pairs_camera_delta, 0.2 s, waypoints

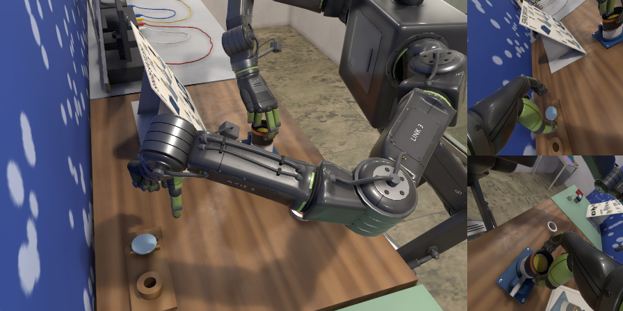R 75 -70 997, 0 78 62, 48 54 -69, 54, tips 16 9 124, 24 78 125, 6 77 125, -10 43 56, -22 42 51. L -121 76 721, 1 78 62, 48 54 -69, 66, tips 15 -6 124, 24 -87 126, 7 -88 125, -10 -40 66, -21 -39 59. Base. Camera 658, 0 -78 -62

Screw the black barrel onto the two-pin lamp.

R: position x=+1 y=+1 z=+2 rotation rx=+0.1 ry=+0.0 rz=-0.1 grip=+8 thumb thumb_x=+0 thumb_y=-5 thumb_z=+0 index index_x=+0 index_y=+5 index_z=+0 middle middle_x=+0 middle_y=+5 middle_z=+0 ring ring_x=+0 ring_y=+0 ring_z=+0 little little_x=+0 little_y=+0 little_z=+0 | L: position x=+0 y=+0 z=+0 grip=+1 thumb thumb_x=+0 thumb_y=+0 thumb_z=+0 index index_x=+0 index_y=+0 index_z=+0 middle middle_x=+0 middle_y=+0 middle_z=+0 ring ring_x=+0 ring_y=-1 ring_z=+0 little little_x=+0 little_y=+0 little_z=-1 | base forward=+0 left=+0 turn_left=+0.0
